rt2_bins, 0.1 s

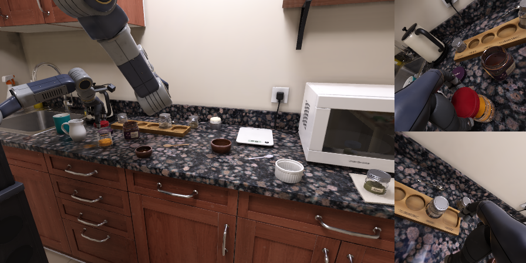R 559 -79 193, -1 -1 -100, 98 -20 -1, 79, tips 15 -1 124, 23 94 126, 6 94 125, -10 40 66, -21 39 60. L 400 133 113, 0 1 -100, -86 -51 -1, 57, tips 15 -10 125, 24 -82 125, 5 -81 125, -10 -41 57, -21 -41 52. Base. Camera -317 -605 409, 88 33 -35, 35 -94 -1

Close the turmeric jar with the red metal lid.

0 128 128 128 128 128 128 43 128 128 128 128 128 128 128 128 128 128 128 128 128 128 128 128 128 128 128 128 128 143 128 128 128 128 128 128 128 128 128 128 128 128 128 128 128 128 128 128
